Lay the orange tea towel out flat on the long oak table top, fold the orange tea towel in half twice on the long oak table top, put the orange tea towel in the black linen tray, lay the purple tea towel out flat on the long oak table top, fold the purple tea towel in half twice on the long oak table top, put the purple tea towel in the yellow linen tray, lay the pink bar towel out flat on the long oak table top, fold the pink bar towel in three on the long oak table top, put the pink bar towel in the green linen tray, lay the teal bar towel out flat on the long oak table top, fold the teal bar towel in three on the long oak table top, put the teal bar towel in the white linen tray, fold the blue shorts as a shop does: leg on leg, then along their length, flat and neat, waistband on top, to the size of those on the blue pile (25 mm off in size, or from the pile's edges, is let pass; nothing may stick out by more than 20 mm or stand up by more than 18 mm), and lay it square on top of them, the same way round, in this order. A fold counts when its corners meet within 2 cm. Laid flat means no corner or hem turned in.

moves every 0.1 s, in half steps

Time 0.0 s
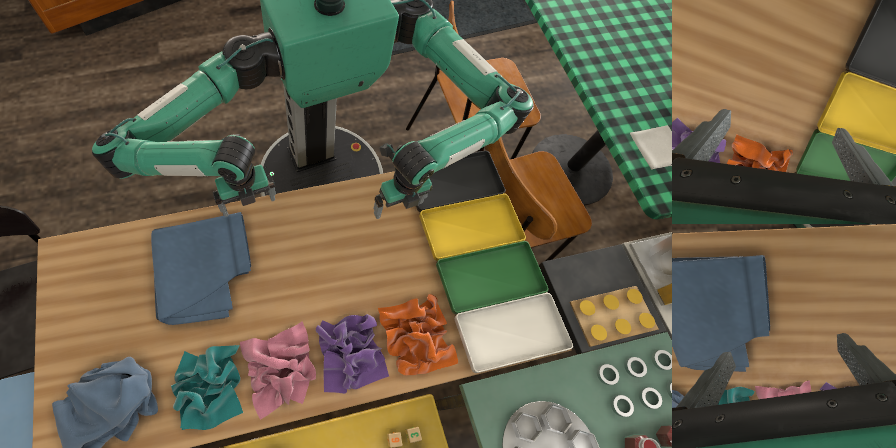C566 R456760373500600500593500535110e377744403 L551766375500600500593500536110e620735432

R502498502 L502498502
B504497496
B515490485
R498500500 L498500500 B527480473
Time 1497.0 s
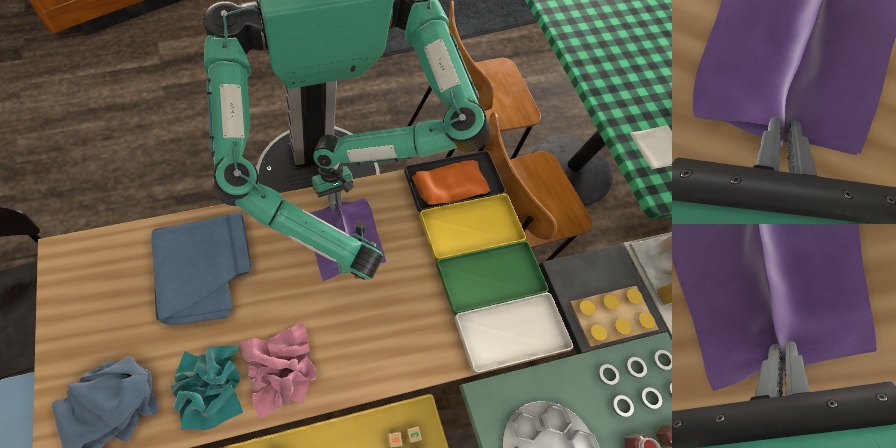C566 R524820358492594533598501521005e449739381 L513819402512594468407500464009e588725412

R500466502500494500500 L500466500500514500500
R500466502500494500500 L500468500500514500500
R500466500500494500500 L498468502500512500500
R500466502 L498466504500508500500
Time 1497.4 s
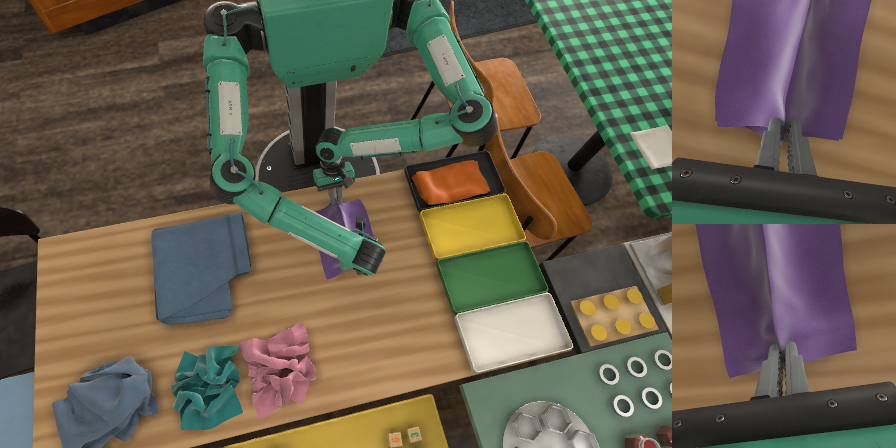C566 R524813358491594533597500525005e449735380 L512812402509594467404499473009e591720412

R500464504 L500464502
R498462504 L500462502e506470503
R500462504 L500462502
R500462502 L500462502
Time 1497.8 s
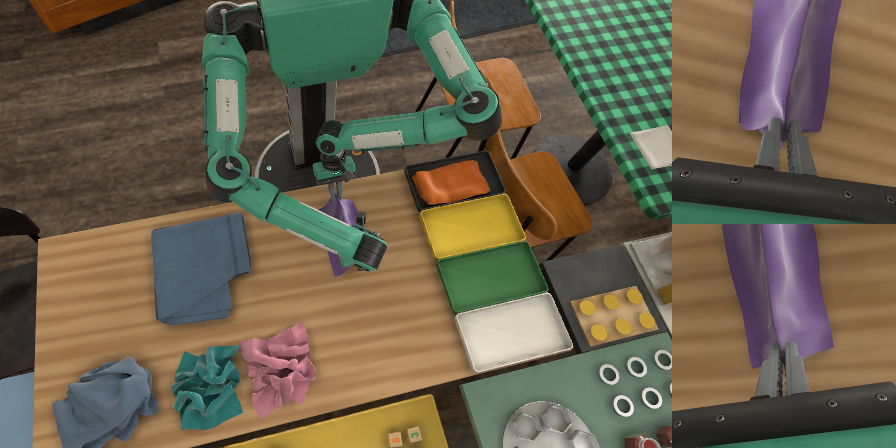C566 R524805358491594533597500526005e447732380 L512804402508594467403499475009e592714413

R500462502 L502462500
R502462502 L502462502
R502462502 L500464504
R502460502 L500462502
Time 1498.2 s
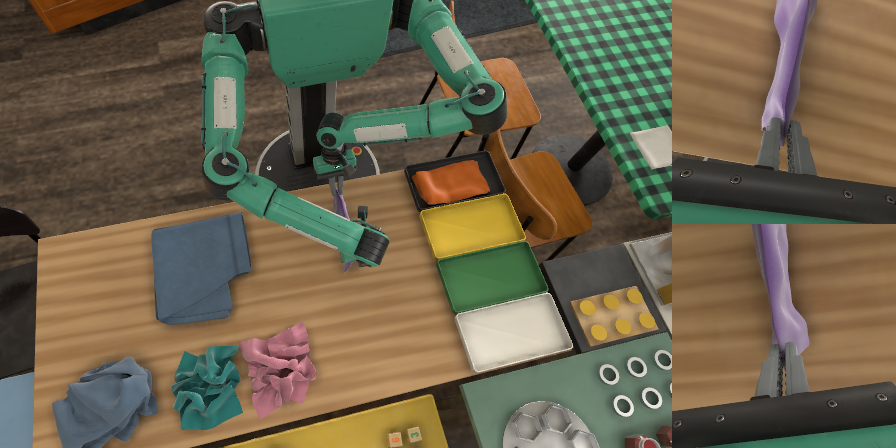C566 R524797358491594533597500526005e446728379 L512796402508594467403499474009e593709414

R500462502 L500464502
R500476502 L500478502
hold
hold
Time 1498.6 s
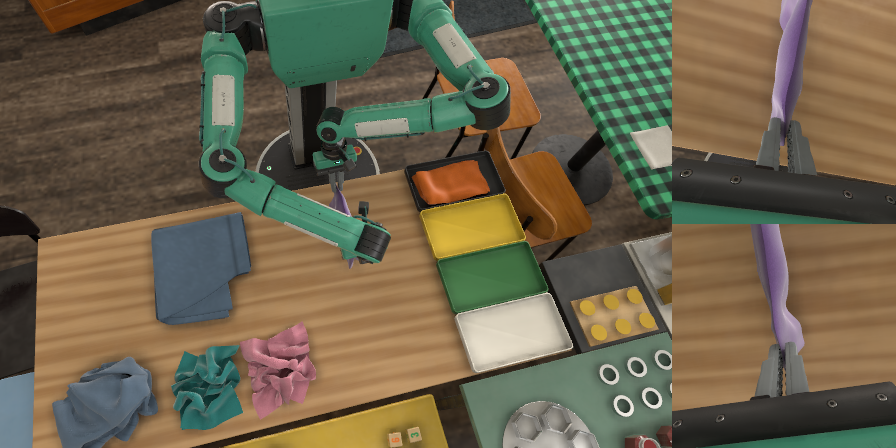C566 R524792358491594533597500526005e446725379 L512791402508594467403499474009e594706414

hold
hold
hold
L502498504
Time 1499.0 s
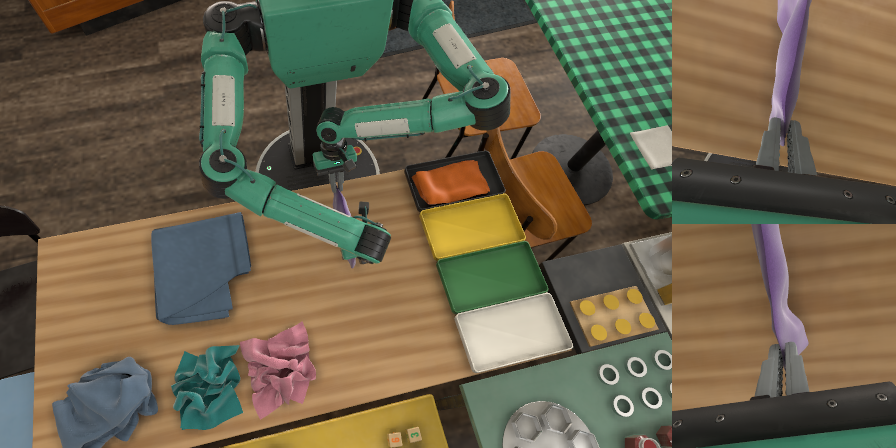C566 R524792358491594533597500526005e446725379 L512791402508594467403500474009e594706414

hold
L500498504
hold
hold
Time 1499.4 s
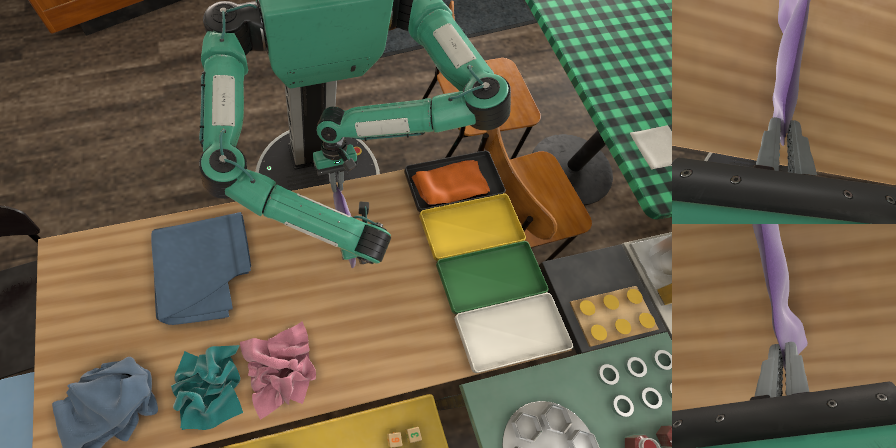C566 R524792358491594533597500526005e446725379 L513791402508594467403500474009e594706414

hold
hold
hold
hold
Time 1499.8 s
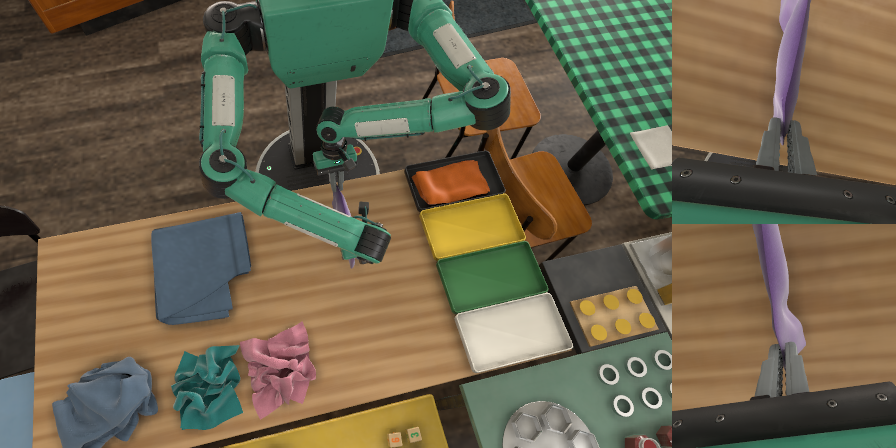C566 R524792358491594533597500526005e446725379 L513791402508594467403500474009e594706414

hold
hold
hold
hold
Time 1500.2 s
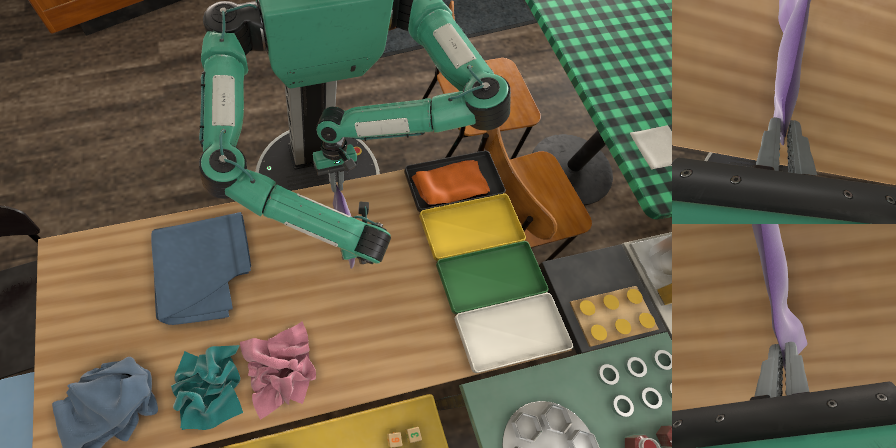C566 R524792358491594533597500526005e446725379 L513791402508594467403500474009e594706414

hold
hold
hold
hold
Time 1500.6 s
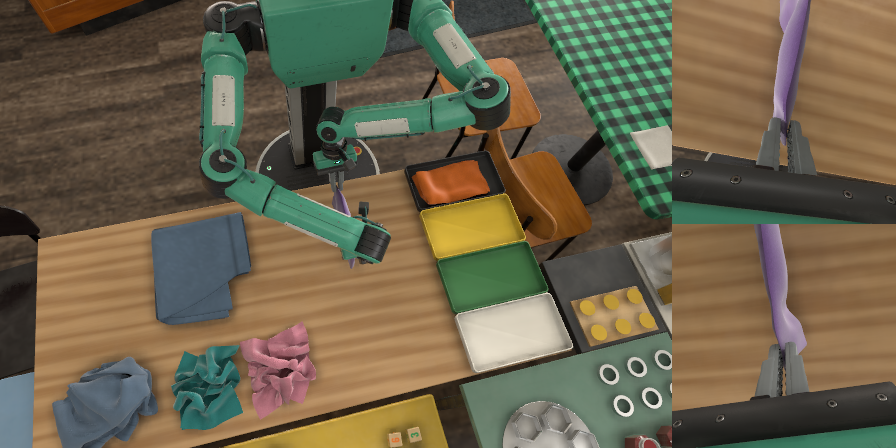C566 R524792358491594533597500526005e446725379 L513791402508594467403500474009e594706414

hold
hold
hold
hold
